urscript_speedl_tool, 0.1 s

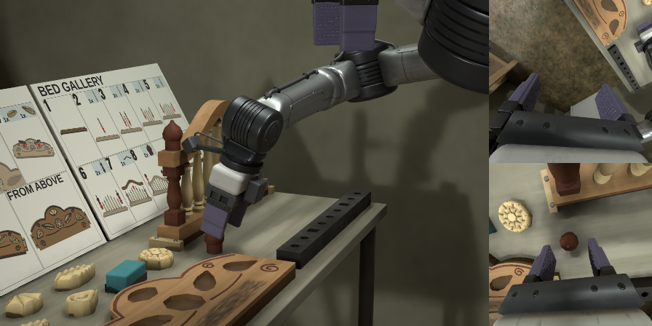R -39 366 1185, -29 95 13, 42 0 91, 56. L 115 55 909, 0 100 0, -19 0 98, 94. Base. Camera 419, 0 22 98, 100 1 0

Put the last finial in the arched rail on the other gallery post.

speedl(in_tool([-0.003, -0.004, 0.082, 0.00, 0.00, 0.00]), a=5) # right
rq_move(103) # right
speedl(in_tool([0.000, 0.000, 0.000, 0.00, 0.00, 0.00]), a=5) # left
rq_move(0) # left
set_base([0.000, 0.000, 0.00])
